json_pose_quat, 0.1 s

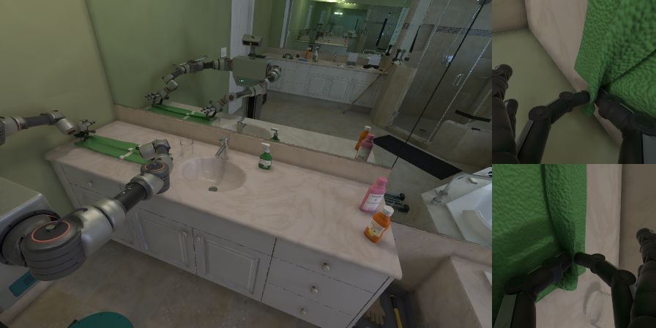R 823 108 41, 70 42 -57, 60 9 80, 0, tips 0 -11 143, 23 78 145, 0 7 143, -23 87 141. L 811 652 55, 70 44 -57, -59 -11 -80, 1, tips 0 30 145, 23 -77 145, 0 12 139, -23 -78 145. Base. Camera -76 -743 795, 78 25 -57, 35 -93 7
{"right": {"position": [0.823, 0.108, 0.041], "rotation": [0.178, 0.524, 0.716, 0.425], "gripper": 0.000, "thumb": [0.000, -0.011, 0.143], "index": [0.023, 0.078, 0.145], "middle": [0.000, 0.007, 0.143], "ring": [-0.023, 0.087, 0.141]}, "left": {"position": [0.811, 0.652, 0.055], "rotation": [0.429, -0.722, 0.513, -0.179], "gripper": 0.001, "thumb": [0.000, 0.030, 0.145], "index": [0.023, -0.077, 0.145], "middle": [0.000, 0.012, 0.139], "ring": [-0.023, -0.078, 0.145]}, "base": [0.000, 0.000, 0.000]}

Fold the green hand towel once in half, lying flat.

{"right": {"rotation": [0.179, 0.523, 0.717, 0.425], "thumb": [0.000, 0.012, 0.129], "middle": [0.000, -0.026, 0.121]}, "left": {"position": [0.810, 0.652, 0.056], "gripper": 0.000, "thumb": [0.000, 0.016, 0.141], "index": [0.023, -0.077, 0.146], "middle": [0.000, 0.018, 0.136]}}
